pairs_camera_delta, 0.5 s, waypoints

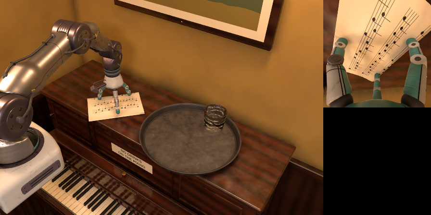R -183 -28 1241, -1 78 63, -24 -61 76, 119, tips 0 -69 123, 59 34 123, -59 34 123. Camera 1892, 1 -78 -63

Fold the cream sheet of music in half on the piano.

position x=+0 y=+3 z=+2 rotation rx=-0.4 ry=+0.3 rz=+0.3 thumb thumb_x=+0 thumb_y=+0 thumb_z=+0 index index_x=+0 index_y=+0 index_z=+0 middle middle_x=+0 middle_y=+0 middle_z=+0
